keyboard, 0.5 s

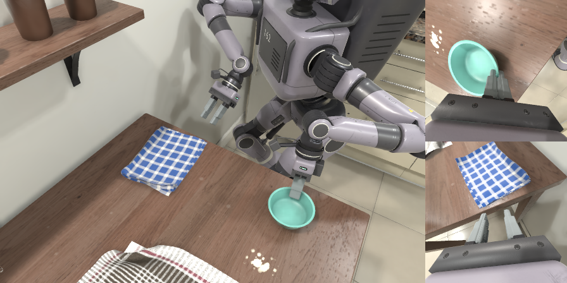R 1 675 801, -53 68 -50, -70 -1 72, 36. L 241 680 493, -10 95 -28, 38 30 87, 5. Camera 1486, 1 70 71, 100 -2 0

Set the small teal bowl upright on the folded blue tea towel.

L> a78 r39 w39 e9
